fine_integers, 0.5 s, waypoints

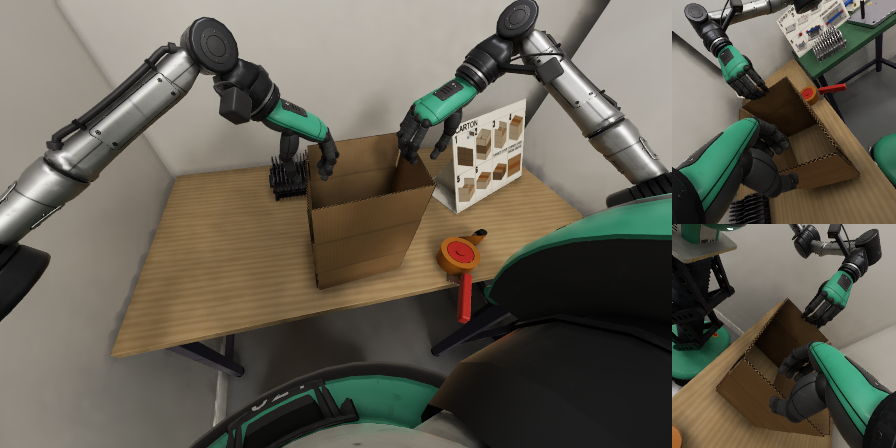R 397 -365 1139, 0 0 -100, 9 100 0, 36, tips 15 21 124, 21 72 126, 4 72 125, -13 73 121, -28 75 109. L 423 -124 1139, 0 0 -100, 9 100 0, 36, tips 15 -21 125, 21 -72 125, 4 -72 125, -12 -73 121, -28 -89 109. Base. Camera 86 -31 1409, 59 -26 -76, -39 -92 1
39721,-36513,113865,-1417,-31376,55,3606,1514,2125,12434,2068,7216,12551,402,7247,12521,-1273,7285,12147,-2768,7491,10929,42349,-12424,113929,1402,31353,-4,3636,1465,-2087,12485,2104,-7225,12529,424,-7219,12518,-1224,-7329,12121,-2795,-8924,10912,0,0,0

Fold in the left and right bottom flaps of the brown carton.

39406,-38260,116801,-5370,-30638,-1613,1750,1524,2874,12439,2067,6218,12561,404,6419,12527,-1273,6456,12151,-2773,6658,10933,42947,-10750,116759,-2021,31641,-1502,1988,1474,-2677,12418,2103,-6375,12538,425,-6392,12525,-1224,-6623,12125,-2789,-7860,10935,-13,-1,0
